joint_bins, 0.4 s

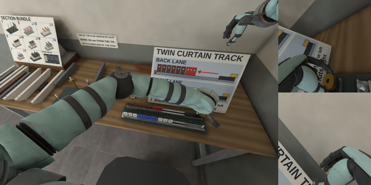R joints 95 72 -67 97 91 -76 69, 605 -232 339, 20 2 -98, 97 9 21, 26, tips 13 20 105, 18 58 106, 4 59 105. L joints 89 0 -84 71 68 -63 74, 433 -230 53, -1 0 -100, -71 71 1, 7, tips -4 -25 105, 28 -52 106, 6 -38 58. Torso joints 268. Base. Head 12 46. Camera 123 14 549, 61 14 -78, 20 -98 -2

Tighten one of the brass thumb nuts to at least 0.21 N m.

128 128 128 128 128 128 128 82 128 128 128 128 128 128 128 128 128 128 128 128 128 128 128 128 66 139 136 128 117 121 128 128 128 128 128 128 128 128 128 128
